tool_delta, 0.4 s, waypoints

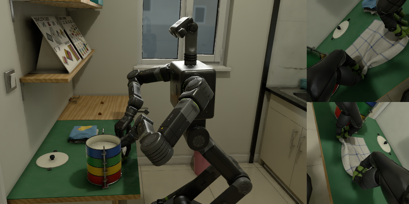R -143 664 1333, 0 100 0, -64 0 -77, 0, tips 15 39 123, 19 51 125, 5 46 125, -12 47 122, -28 49 109. L -133 683 1178, 1 100 0, 100 -1 -4, 0, tips 15 -36 125, 21 -50 126, 4 -52 127, -13 -49 122, -28 -50 110. Base. Camera 700, 1 31 95, 100 -3 0

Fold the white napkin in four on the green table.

R500500500t503522490i500488494m499494497r500500500l500500500 L500500498500500500501t504466484i498518492m501512494r500502499l500500500 B500500500
